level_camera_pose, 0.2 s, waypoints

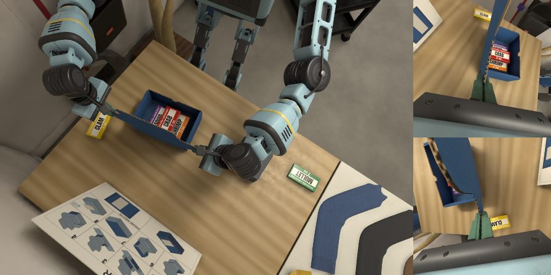R -269 789 312, 23 97 0, -39 9 -91, 2. L 7 815 197, -56 76 32, 39 -10 92, 2. Base. Camera 1766, 4 96 28, 100 -4 0
R433697328523597500461509409002 L502704299444576532539490592002 B500500500

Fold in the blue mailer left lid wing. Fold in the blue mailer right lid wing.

R433697329523597499455509411003 L502704300443577528533491594003
